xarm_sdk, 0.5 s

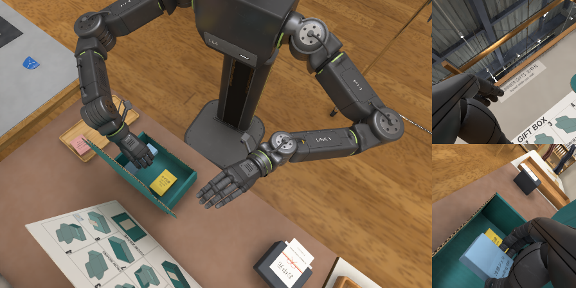R 540 -72 105, 0 0 -100, 13 99 0, 35, tips 13 16 104, 18 63 105, 4 63 105, -10 63 103, -23 59 92. L 583 192 308, 80 -33 -50, -46 19 -87, 81, tips 13 10 103, 18 -89 104, 3 -90 105, -10 -90 102, -24 -88 86. Base. Camera 709 240 861, -39 -16 -91, -50 87 6
right.set_servo_cartesian([540.2, -72.4, 105.2, -179.9, 0.1, 172.4])
right.set_gripper_position(366)
right.move_thumb(13.0, 15.7, 104.4)
right.move_index(18.1, 62.9, 105.2)
right.move_middle(3.6, 63.1, 105.5)
right.move_ring(-10.5, 62.7, 102.7)
right.move_little(-23.1, 59.4, 91.7)
left.set_servo_cartesian([583.5, 192.0, 308.4, -119.8, -0.1, -112.6])
left.set_gripper_position(850)
left.move_thumb(12.7, 10.4, 103.3)
left.move_index(17.7, -89.1, 104.2)
left.move_middle(3.4, -89.6, 105.2)
left.move_ring(-10.5, -90.1, 102.1)
left.move_little(-23.6, -88.0, 85.7)
base.move(0.0, 0.0, 0.0)

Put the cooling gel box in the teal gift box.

right.set_servo_cartesian([543.3, -73.9, 25.4, -180.2, 0.4, 172.5])
right.set_gripper_position(208)
right.move_thumb(13.1, 33.7, 100.4)
right.move_index(17.8, 53.1, 103.2)
right.move_middle(3.1, 57.4, 104.1)
right.move_ring(-10.4, 58.9, 101.6)
right.move_little(-23.0, 59.3, 91.7)
left.set_servo_cartesian([583.8, 191.7, 308.3, -119.8, 0.0, -112.6])
left.move_thumb(12.6, 10.3, 103.3)
left.move_index(17.7, -89.0, 104.3)
left.move_middle(3.3, -89.5, 105.2)
left.move_ring(-10.6, -90.1, 102.1)
left.move_little(-23.7, -87.9, 85.7)
base.move(0.0, 0.1, 0.0)
